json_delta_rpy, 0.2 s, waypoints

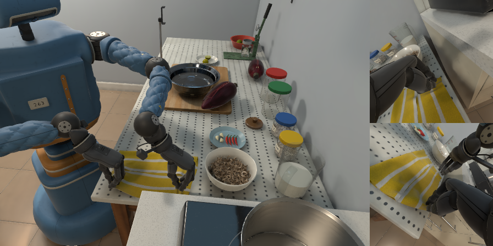R 606 27 47, 15 -13 -98, 66 75 0, 0, tips 15 40 124, 24 51 125, 6 51 126, -13 48 121. L 753 177 46, 13 -15 -98, -68 -73 2, 0, tips 16 -42 123, 24 -52 125, 6 -51 124, -13 -51 121. Camera 1110 -119 647, -60 52 -61, 64 77 3

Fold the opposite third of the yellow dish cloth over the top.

{"right": {"position": {"x": 0.0, "y": -0.1, "z": 0.2}, "thumb": {"thumb_x": 6.1, "thumb_y": 31.0, "thumb_z": -15.1}, "index": {"index_x": -2.0, "index_y": -20.8, "index_z": -9.9}, "middle": {"middle_x": 0.0, "middle_y": -11.1, "middle_z": -6.2}, "ring": {"ring_x": 0.0, "ring_y": 0.2, "ring_z": 0.4}}, "left": {"position": {"x": 0.6, "y": -0.9, "z": 0.3}, "rotation": {"roll": 0.5, "pitch": 0.2, "yaw": -0.5}, "thumb": {"thumb_x": 0.8, "thumb_y": -2.8, "thumb_z": -0.6}, "index": {"index_x": 0.0, "index_y": 1.0, "index_z": 0.0}, "middle": {"middle_x": 0.0, "middle_y": 1.4, "middle_z": -0.6}, "ring": {"ring_x": 0.4, "ring_y": -0.1, "ring_z": 0.0}}}
